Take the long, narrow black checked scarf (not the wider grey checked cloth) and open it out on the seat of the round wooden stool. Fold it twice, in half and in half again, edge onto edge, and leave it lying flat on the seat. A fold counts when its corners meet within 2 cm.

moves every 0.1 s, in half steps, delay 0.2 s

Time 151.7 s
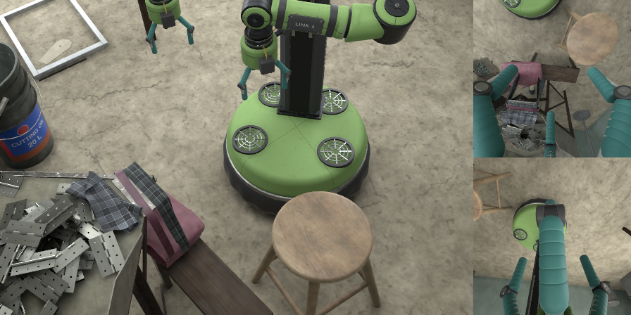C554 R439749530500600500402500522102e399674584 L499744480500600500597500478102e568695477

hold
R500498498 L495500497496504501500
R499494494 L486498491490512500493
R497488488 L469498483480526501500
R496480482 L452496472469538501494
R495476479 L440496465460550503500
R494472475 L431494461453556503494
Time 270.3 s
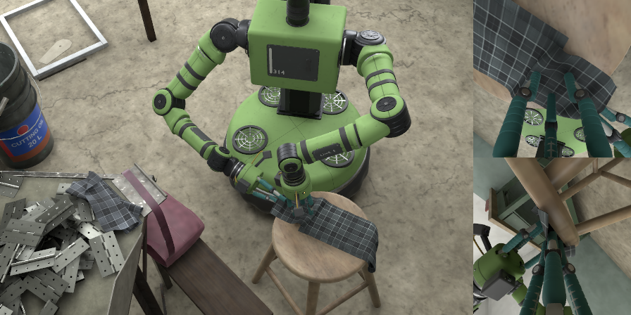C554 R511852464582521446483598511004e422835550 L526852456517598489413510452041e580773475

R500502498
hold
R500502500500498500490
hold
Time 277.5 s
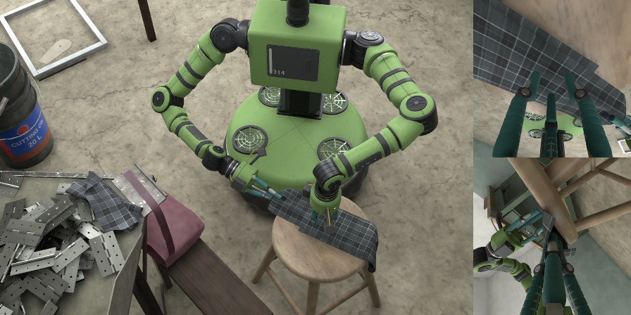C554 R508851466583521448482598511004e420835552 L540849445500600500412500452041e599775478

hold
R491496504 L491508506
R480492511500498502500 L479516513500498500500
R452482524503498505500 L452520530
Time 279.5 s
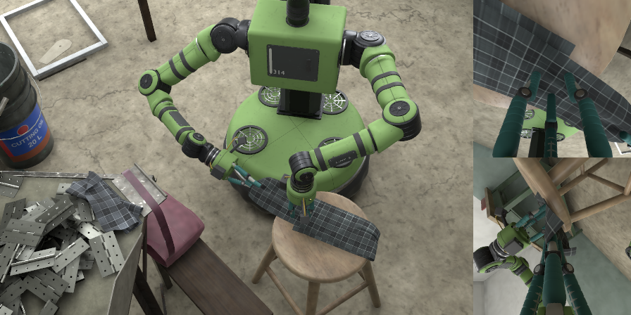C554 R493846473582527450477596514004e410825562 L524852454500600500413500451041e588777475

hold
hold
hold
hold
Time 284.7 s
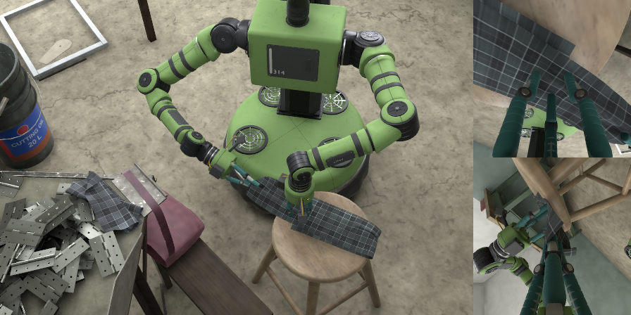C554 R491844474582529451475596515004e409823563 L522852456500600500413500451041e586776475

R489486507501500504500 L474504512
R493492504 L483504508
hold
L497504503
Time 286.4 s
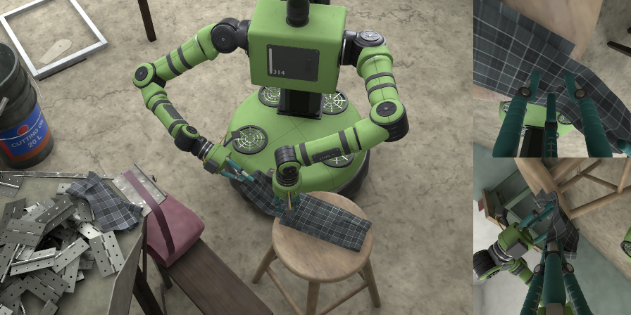C554 R487841476582531452473595516004e407820564 L513852461500600500413500450041e579776474

R498496500 L536450514e543464508
L571440520500504500500e577458514
R500494500 L595440529500506500500e598458522
R502490500 L613444533500508500500e618466531
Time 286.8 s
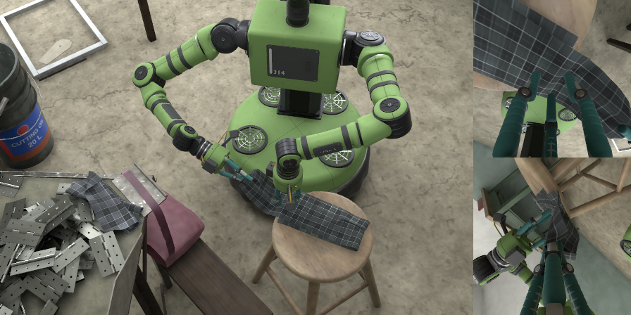C554 R487840476582531453473595516004e407819565 L518845463500600500413500451041e585772476

R501484498 L621450535502508500500e623474541
R502472491500498500500 L629462531502508500500
R503462487 L632474528502510500500
R504450481500496500500e498486474 L636486525501510498500
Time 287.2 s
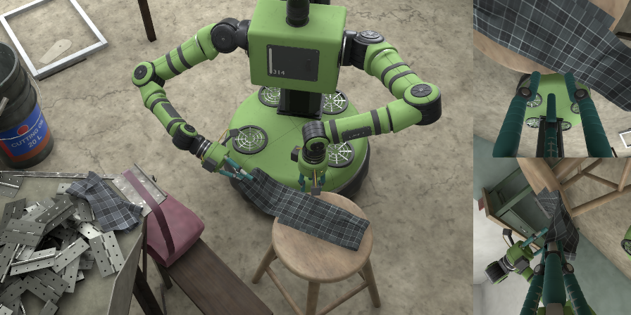C554 R487838475582531453473595516004e406818564 L538836469499600500411499455041e606767482

R507444478500496500500e497482470 L637492523501510498500
R511436477500496498500e499482463 L634496519501510498500
R519430475500496498500 L627498517500510500500
R532416472498496499500 L611500509500510500500
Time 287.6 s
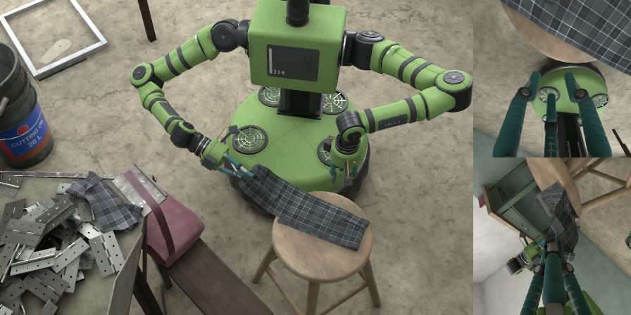C554 R488829472584531455473595515004e406816559 L560834473499600500408499460041e627770494

R548404468498496499500 L597500502501508498500
R562394467497496497500 L583500495501508498500
R570390465 L576500490501508498500
R572386464499498494500 L573500489500508498500
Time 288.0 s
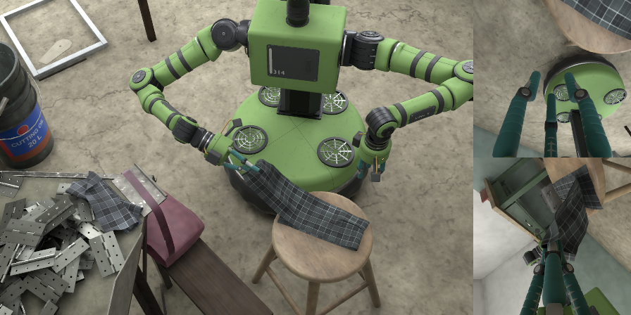C554 R495814467585530457474595514004e408813548 L578834474499600500406499465041e640776507

R574384464497498495500 L571500489500508498500
R576388463497496495500e544452407 L566500491500506500500
R579392461497498495500 L556500493500506500500
R587400459496498493500 L539500493
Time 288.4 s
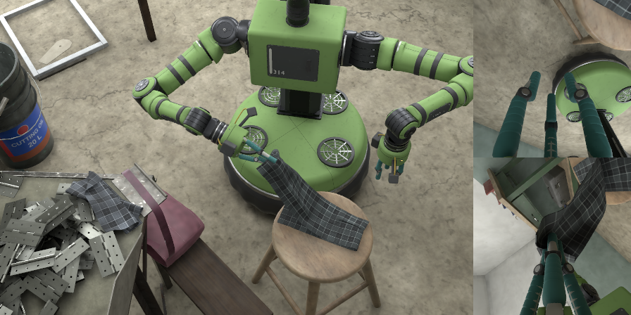C554 R508794461587527458476596512004e414807532 L590834472500600500405500469041e645780515

R594408455496500491500 L524500496
R600414452495500489500
R601418451493500487500 L504502499
R603420451493500487500
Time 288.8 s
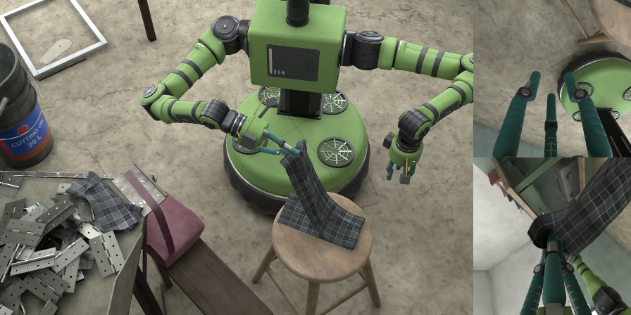C554 R523778453588522459480597510004e425798517 L595834471500600500404500471041e647782519

R605422448493502487500
R609428447495502487500e600454443 L500500500
R611434447493502487500e605454450
R608438445493502487500
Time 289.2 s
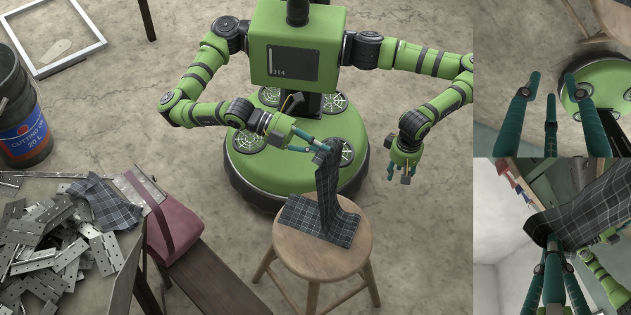C554 R541764445590515458487599507004e442791505 L596834471500600500404500471041e647782519

R604444446493502489500
R588456454496502491500
R568466465496502493500
R538480479
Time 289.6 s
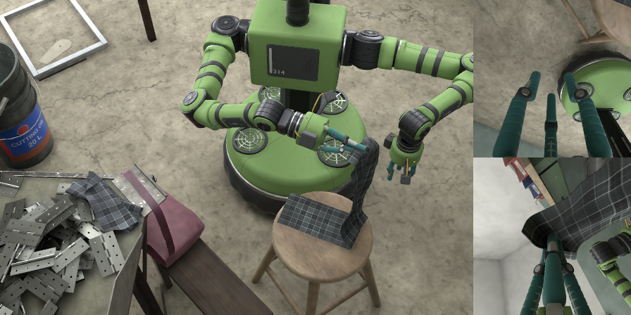C554 R559755436590508458493600504004e460784499 L596834471500600500404500471041e647781519

hold
R503498495500500498500
hold
hold
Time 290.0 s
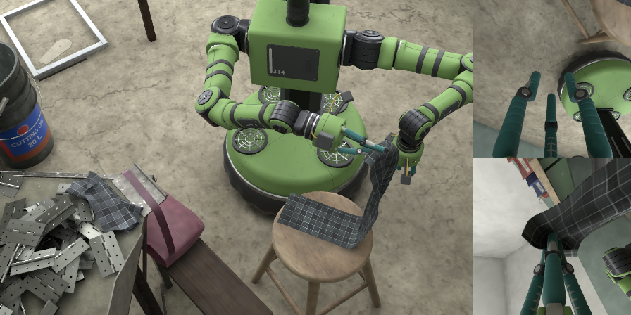C554 R564752434590506457495600503004e466783498 L596834471500600500404500471041e647781519

hold
hold
hold
hold
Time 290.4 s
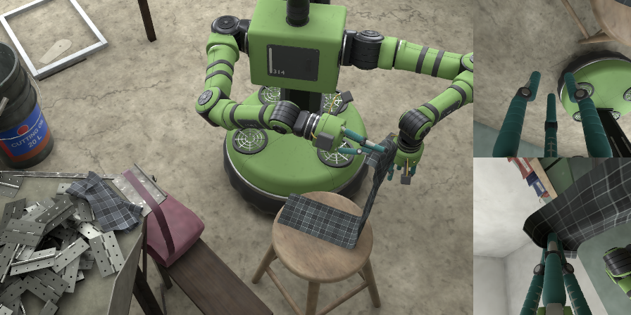C554 R564752434590506457495600503004e467783498 L596834471500600500404500471041e647781519

hold
hold
hold
hold
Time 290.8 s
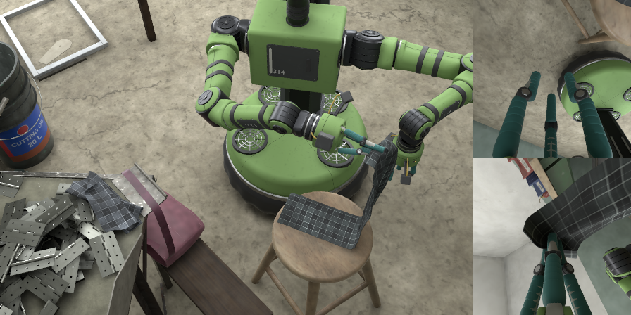C554 R564752434590506457495600503004e467783498 L596834471500600500404500471041e647781519

hold
hold
hold
hold
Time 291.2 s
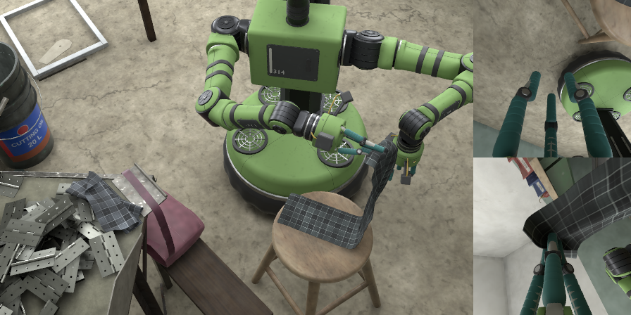C554 R564752434590506457495600503004e467783498 L596834471500600500404500471041e647781519

hold
hold
hold
hold
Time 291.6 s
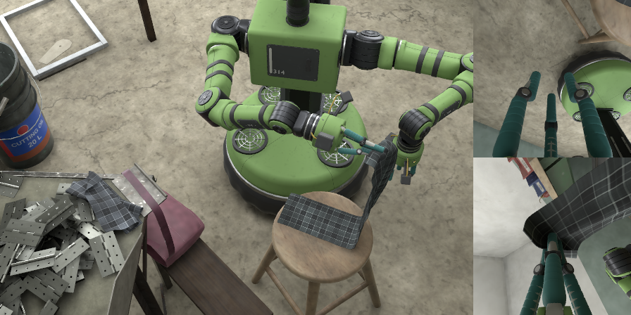C554 R564752434590506457495600503004e467783498 L596834471500600500404500471041e647781519

hold
hold
hold
hold
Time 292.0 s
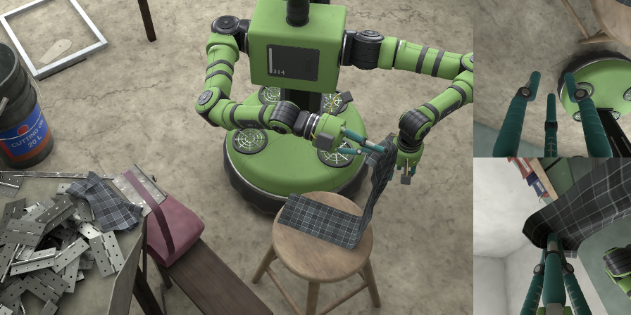C554 R564752434590506457495600503004e467783498 L596834471500600500404500471041e647781519

hold
hold
hold
hold
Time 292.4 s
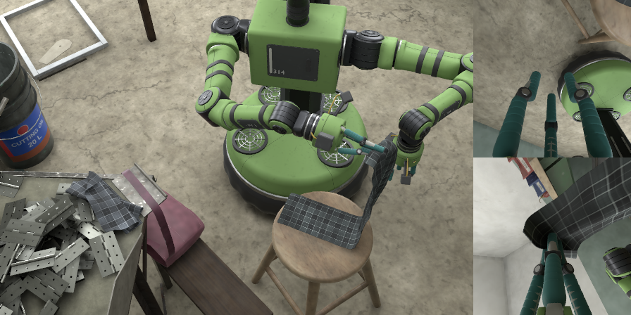C554 R564752434590506457495600503004e467783498 L596834471500600500404500471041e647781519

hold
hold
hold
hold
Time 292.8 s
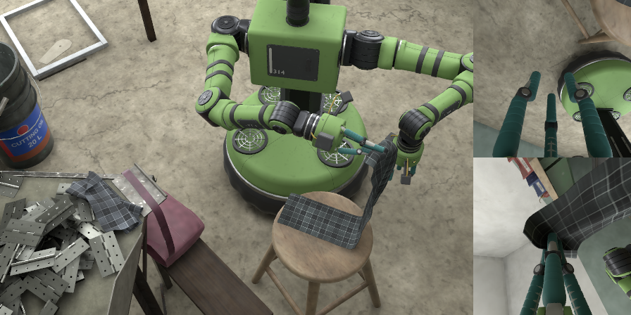C554 R564752434590506457495600503004e467783498 L596834471500600500404500471041e647781519

hold
hold
hold
hold
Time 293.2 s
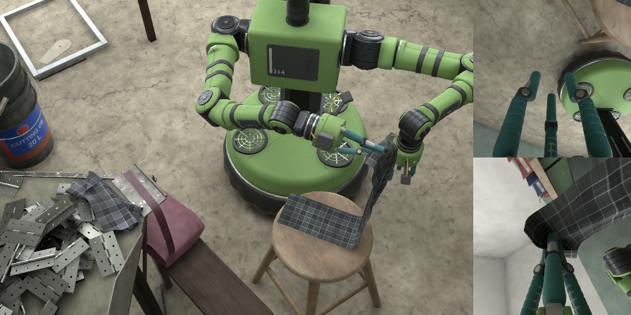C554 R564752434590506457495600503004e467783498 L596834471500600500404500471041e647781519

hold
hold
hold
hold
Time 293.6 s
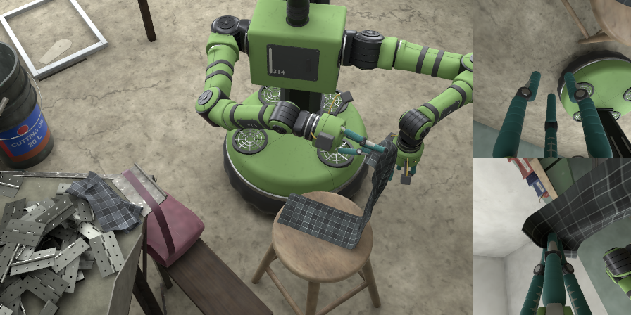C554 R564752434590506457495600503004e467783498 L596834471500600500404500471041e647781519

hold
hold
hold
hold
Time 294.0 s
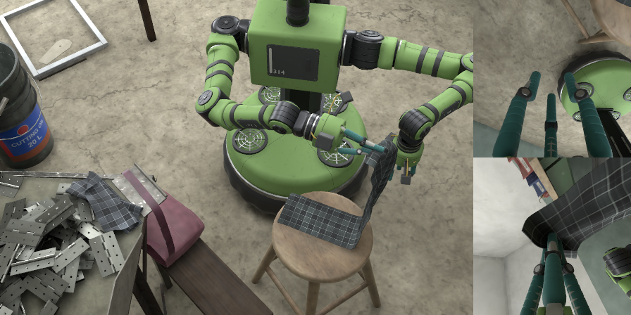C554 R564752434590506457495600503004e467783498 L596834471500600500404500471041e647781519

hold
hold
hold
hold
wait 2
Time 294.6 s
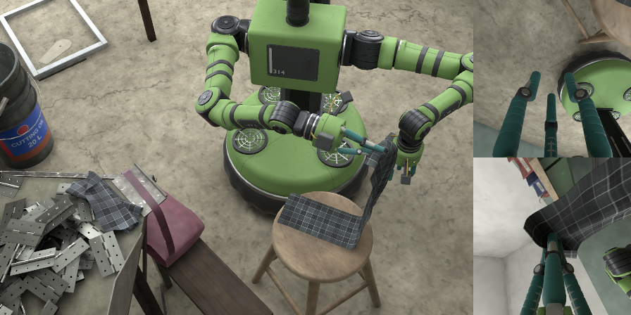C554 R564752434590506457495600503004e467783498 L596834471500600500404500471041e647781519

hold
hold
hold
hold
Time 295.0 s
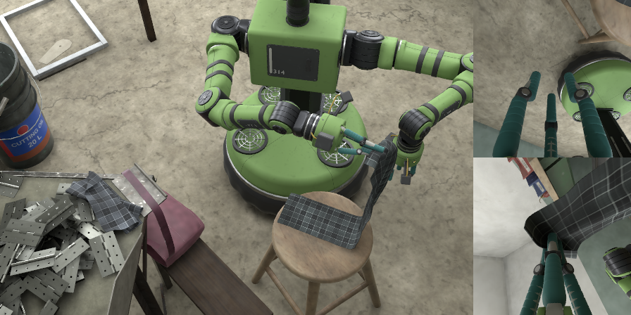C554 R564752434590506457495600503004e467783498 L596834471500600500404500471041e647781519

hold
hold
R511512495
R524528490
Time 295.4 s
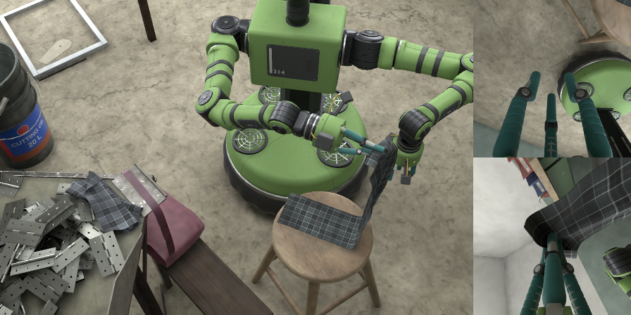C554 R564752434590506457495600503004e467783498 L596834471500600500404500471041e647781519

R543554484500500502500
R557572478501500504500
R560592475504500507500
R556606476505502511500
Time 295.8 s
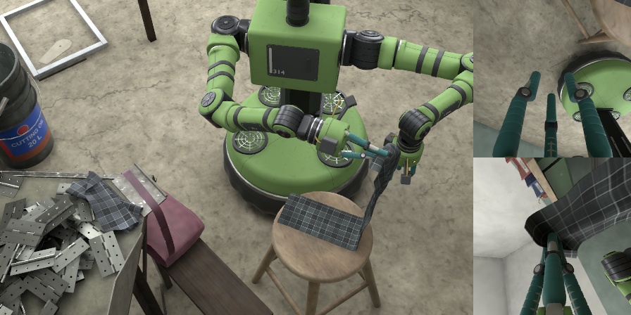C554 R569758432590506457495600503004e472786498 L596834471500600500404500471041e647781519

R541618482505502513500e532532503
R520622491508500515500e512540505
R493620504508500515500e480542503
R465612517507500513500
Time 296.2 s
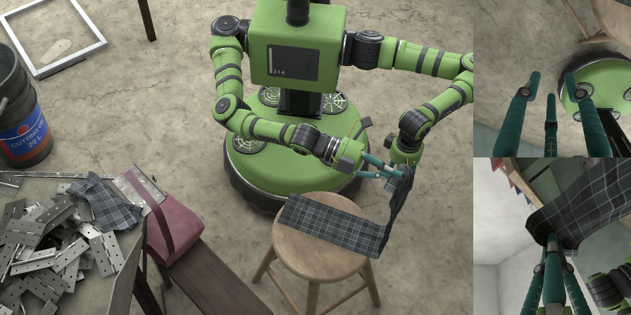C554 R578775428589513457488599505004e479792498 L596834471500600500404500471041e647782519

R438600531505500511500
R419592542504500509500
R406584547504498509500
R401580550504498507500
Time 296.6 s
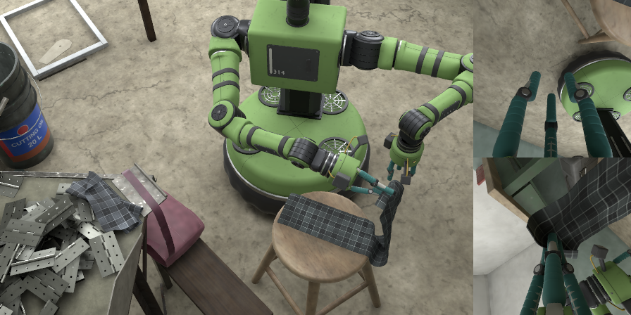C554 R572794431588521457482598509004e467801500 L596834471500600500404500471041e647782519

R401578550504498507500
R401580550503498505500e397544549
R402582548503500505500
R404586545503500505500
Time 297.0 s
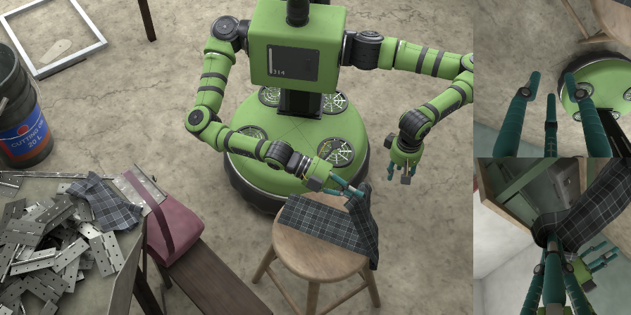C554 R555808439587525458477597511004e449810506 L596834471500600500404500471041e647782519

R408590545503500505500
R412592544503498505500
R417590540
R422586537
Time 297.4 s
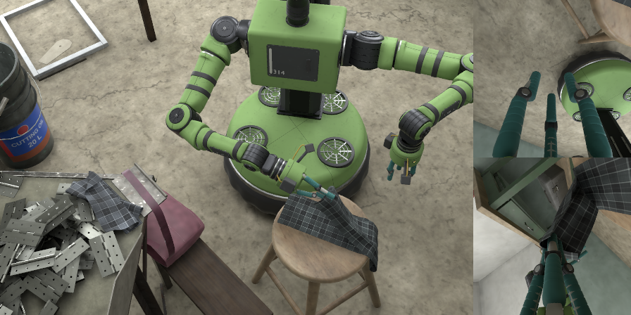C554 R539823447586528458475596513004e435817517 L596834471500600500404500471041e647782519

R434578532500500502500
R443570528
R458554522
R469540516
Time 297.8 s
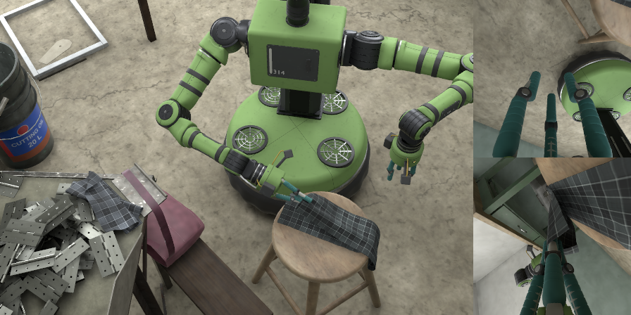C554 R526837453586530459473595513004e427824528 L596834471500600500404500471041e647782519

R483524508
hold
hold
hold
